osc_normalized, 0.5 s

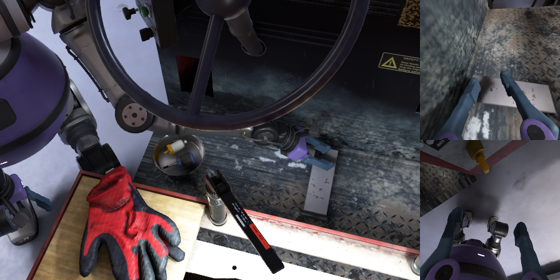R 405 -15 285, 0 0 -100, 0 -100 0, 100. L 532 721 91, 45 67 -59, 87 -48 12, 42. Camera 1001 179 1217, -50 22 -84, 48 87 -5

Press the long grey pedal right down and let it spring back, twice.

[0.000, 0.000, 0.000, 0.000, 0.000, 0.000, -1.00, -0.011, -0.047, -0.218, 0.000, 0.000, 0.000, 0.17]
